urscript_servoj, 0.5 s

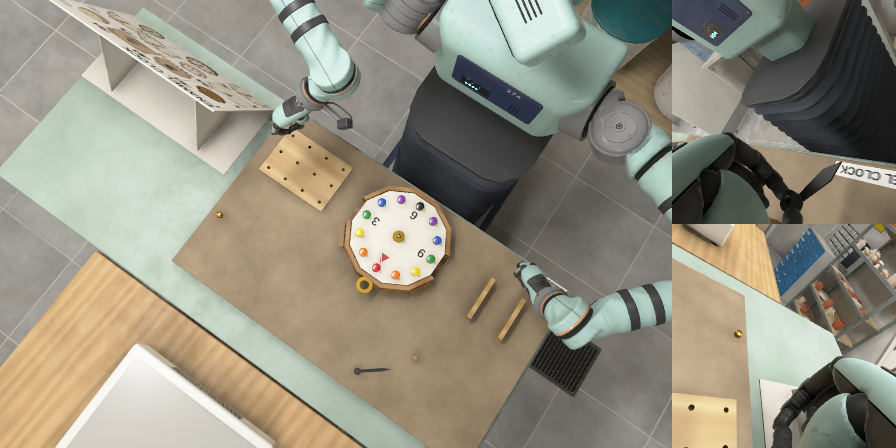R joints 128 95 -108 144 -142 108 -101, 402 -298 144, 0 0 -100, 76 -65 0, 0, tips 12 34 90, 16 41 91, 5 38 53. L joints 81 92 -77 116 -71 86 64, 372 269 61, 0 0 -100, 53 85 0, 4, tips 15 -26 90, 15 -49 91, 5 -36 57. Torso joints 195. Base. Camera 753 43 1289, -21 -13 -97, -57 82 1
servoj([2.2280, 1.6503, -1.8826, 2.5094, -2.4862, 1.8825, -1.7604]) # right
rq_move(255) # right
set_thumb([0.012, 0.034, 0.090]) # right
set_index([0.016, 0.041, 0.091]) # right
set_middle([0.005, 0.038, 0.053]) # right
servoj([1.4075, 1.5984, -1.3456, 2.0186, -1.2424, 1.4948, 1.1179]) # left
rq_move(243) # left
set_thumb([0.015, -0.026, 0.090]) # left
set_index([0.015, -0.049, 0.091]) # left
set_middle([0.005, -0.036, 0.057]) # left
set_torso([0.195])
set_base([0.000, 0.000, 0.0000])

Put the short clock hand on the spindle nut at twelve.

servoj([2.2316, 1.6545, -1.8815, 2.5121, -2.4850, 1.8850, -1.7632]) # right
rq_move(254) # right
set_thumb([0.016, 0.039, 0.087]) # right
set_index([0.018, 0.036, 0.088]) # right
servoj([1.6100, 1.2283, -1.4180, 1.8939, -1.4401, 1.8655, 0.7109]) # left
rq_move(255) # left
set_thumb([0.015, -0.031, 0.088]) # left
set_index([0.016, -0.045, 0.089]) # left
set_middle([0.005, -0.038, 0.054]) # left
set_base([0.000, 0.000, -0.0002])
